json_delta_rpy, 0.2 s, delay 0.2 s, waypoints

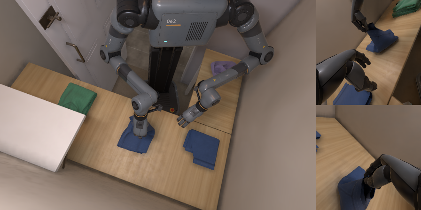R 461 -200 974, -10 6 -99, 97 -23 -11, 0, tips 16 39 123, 24 54 124, 6 56 124, -13 50 121. L 402 42 945, -2 -2 -100, -56 83 0, 59, tips 17 -9 124, 27 -84 125, 6 -85 125, -16 -85 121. Base. Camera 634 -217 1887, -32 11 -94, 11 99 8

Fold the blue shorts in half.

{"right": {"position": {"x": 41.3, "y": -14.4, "z": 1.7}, "rotation": {"roll": -0.3, "pitch": 2.5, "yaw": -4.5}, "thumb": {"thumb_x": 2.1, "thumb_y": 10.2, "thumb_z": -3.2}, "index": {"index_x": 0.0, "index_y": -6.1, "index_z": -2.3}, "middle": {"middle_x": 0.0, "middle_y": -4.0, "middle_z": -1.0}, "ring": {"ring_x": -0.2, "ring_y": 0.8, "ring_z": 0.0}}, "left": {"position": {"x": 0.2, "y": 0.0, "z": 0.3}, "rotation": {"roll": 0.0, "pitch": 0.1, "yaw": -0.8}, "thumb": {"thumb_x": 0.1, "thumb_y": -0.4, "thumb_z": 0.0}, "index": {"index_x": -0.2, "index_y": 0.2, "index_z": 0.0}, "middle": {"middle_x": 0.0, "middle_y": -0.2, "middle_z": 0.0}, "ring": {"ring_x": 0.2, "ring_y": 0.2, "ring_z": 0.0}}, "base": {"forward": 0.4, "left": 0.0, "turn_left": 0.0}}
